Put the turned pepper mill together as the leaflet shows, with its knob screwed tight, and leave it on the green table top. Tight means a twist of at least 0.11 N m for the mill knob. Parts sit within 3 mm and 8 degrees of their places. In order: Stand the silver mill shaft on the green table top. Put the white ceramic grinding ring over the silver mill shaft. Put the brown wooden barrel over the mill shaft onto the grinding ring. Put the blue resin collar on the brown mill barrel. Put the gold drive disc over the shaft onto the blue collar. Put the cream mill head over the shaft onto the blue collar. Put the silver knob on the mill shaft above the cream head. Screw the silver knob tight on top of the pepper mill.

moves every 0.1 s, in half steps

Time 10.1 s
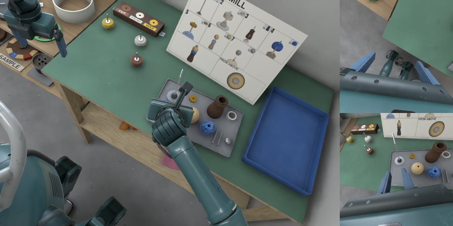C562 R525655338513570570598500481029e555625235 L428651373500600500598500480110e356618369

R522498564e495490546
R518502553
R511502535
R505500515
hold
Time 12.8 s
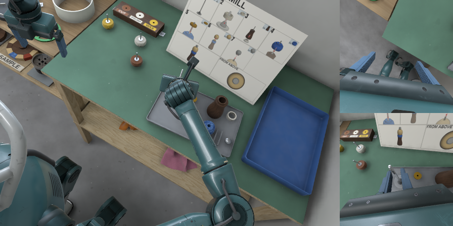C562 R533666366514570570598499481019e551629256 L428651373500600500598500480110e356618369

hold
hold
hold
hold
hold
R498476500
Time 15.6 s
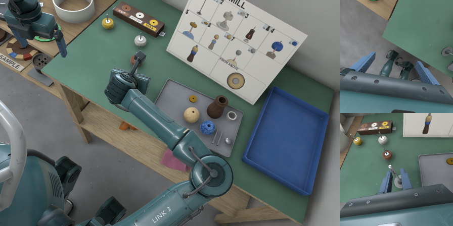C562 R497667368517569570597500477024e541625275 L428651373500600500598500480110e356618369

R499496496
R496480481500498500500
R493462462500494500520
R503448442498490500500
R520440431496486499500
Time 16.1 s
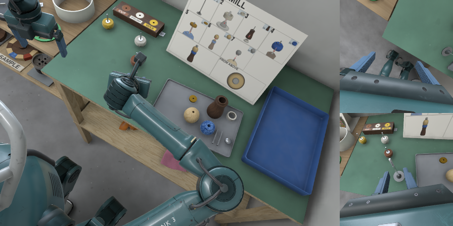C562 R498658358513570570598499482042e544621269 L428651373500600500598500480110e356618369

R549450430496482499500
R573468439496482501500e540500392
R589486450496482501500e534514392
R598498460496482499500e525526403
R600508469496482499500e516528418
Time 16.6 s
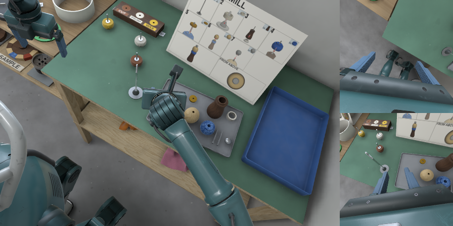C562 R519652344502572569600499499044e554622242 L428651373501600500598500480110e356618369

R601514473496482499500
R600518477496484499500
R600522481496484499500
R603526486496482499500
R602528490496482499500
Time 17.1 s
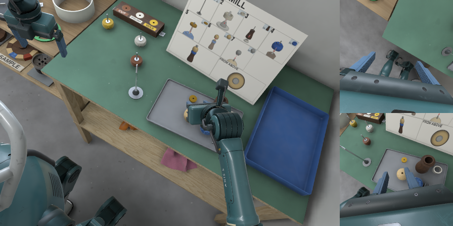C562 R547658338490575566599499515044e555630228 L428651373501600500598500480110e356618369

R602530492496482499500
R601532494498482498500
R600538498498482498500
R600540499496482499500
R597542503496484499500
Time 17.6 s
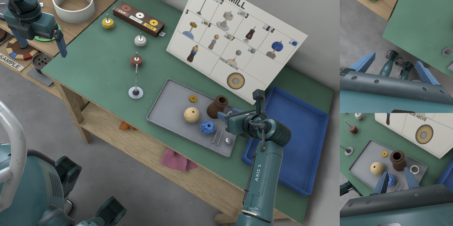C562 R575668337479576561595500532044e556636234 L428651373500600500598500480110e356618369

R593542504496484497500
R574538507496486497500
R553534509498490498500
R529522508
R514512503498498498500
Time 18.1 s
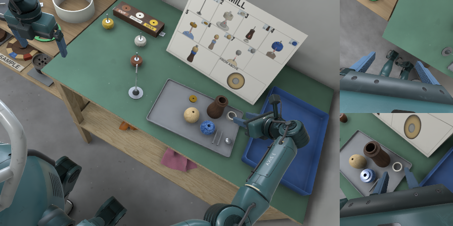C562 R589676339474577558591500541044e553639252 L428651373500600500598500480110e356618369

hold
hold
hold
hold
hold
R495520513
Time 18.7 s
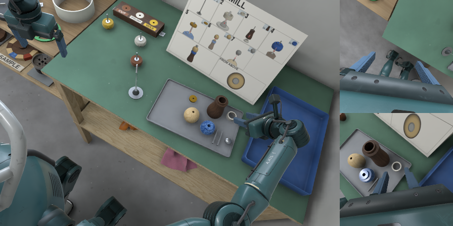C562 R590677339474578557591500541044e553638254 L428651373500600500598500480110e356618369

R489540526
R486546532
R488540528
R489530522
R493522517
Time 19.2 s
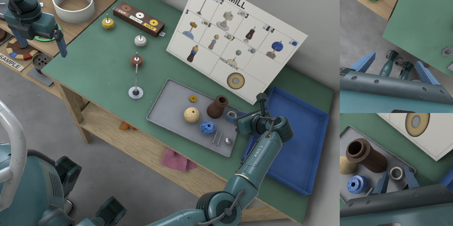C562 R587687346474578557591500542044e550643260 L428651373500600500598500480110e356618369

R496512509
hold
hold
R500500498500500500484
hold
hold
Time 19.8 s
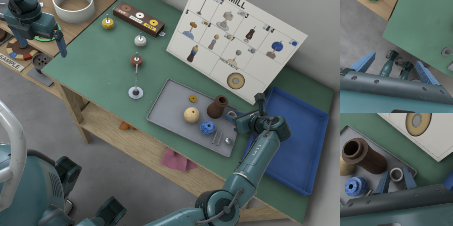C562 R586688347474578557591500541037e550644261 L428651373500600500598500480110e356618369

hold
hold
hold
R499474494
R495448485
R481436462502498500500
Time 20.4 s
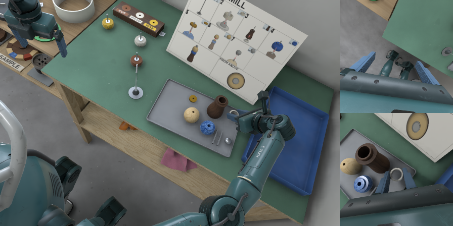C562 R585681344474578557591500542035e551641257 L428651373500600500598500480110e356618369

R463436440504496503500e529476398
R445436440504496503500e521476396
R425436455504496503500e511480414
R415440475502496502500e504482440
R408440490502494502500e500482459
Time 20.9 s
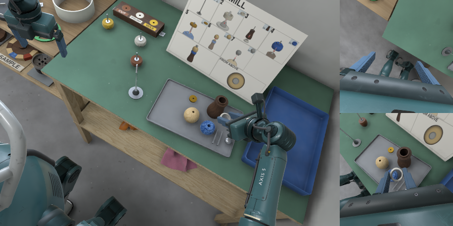C562 R570666333472576559590499544035e556636233 L428651373500600500598500480110e356618369

R403446507504494503500e500484482
R404452520504496503500e499486496
R405458528504496503500e499482514
R403462536504496503500
R404466542502496502500
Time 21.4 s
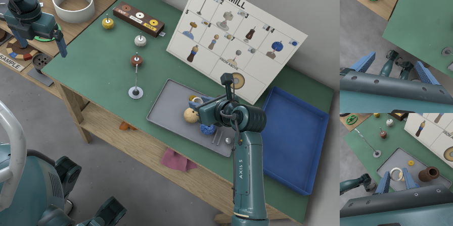C562 R541652339468574560588500548035e556631233 L428651373500600500598500480110e356618369

R405466546504496503500
R407470549504496503500
R408474553504496503500
R409480557504496501500e485474564
R413484558504496501500
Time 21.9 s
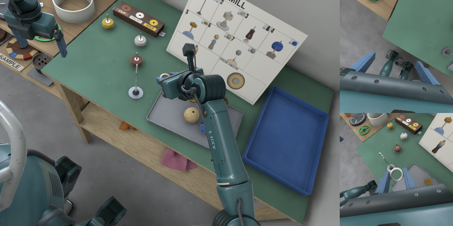C562 R515645354465572560586499551035e553625248 L428651373500600500598500480110e356618369

R430492545
R449500533502498502500
R471502521
R488502508
hold
